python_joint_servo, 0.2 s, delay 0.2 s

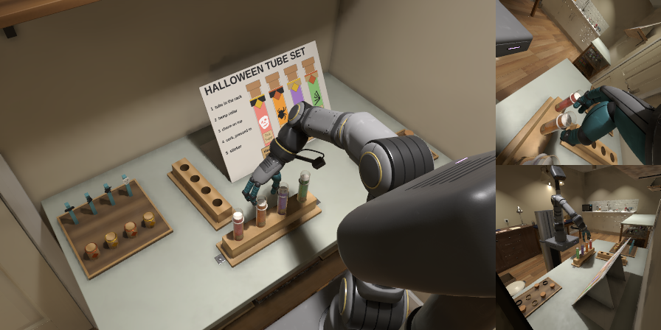R joints 43 16 26 108 32 70 -119, 412 -20 173, 2 2 -100, 7 100 2, 44, tips 13 11 105, 20 67 106, 5 67 105. Torso joints 593. Base. Camera -75 363 960, 55 -38 -74, -57 -82 0
arm.servo_j([0.758, 0.274, 0.455, 1.893, 0.564, 1.218, -2.069])
arm.gripper.move(0.044)
arm.move_thumb(0.013, 0.011, 0.105)
arm.move_index(0.020, 0.067, 0.106)
arm.move_middle(0.005, 0.067, 0.105)
torso.move(0.593)
base.move(0.000, 0.000, 0.000)

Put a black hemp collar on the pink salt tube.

arm.servo_j([0.882, 0.297, 0.302, 1.758, 0.581, 1.338, -1.797])
arm.gripper.move(0.043)
arm.move_thumb(0.013, 0.012, 0.105)
arm.move_index(0.020, 0.068, 0.106)
arm.move_middle(0.005, 0.066, 0.105)
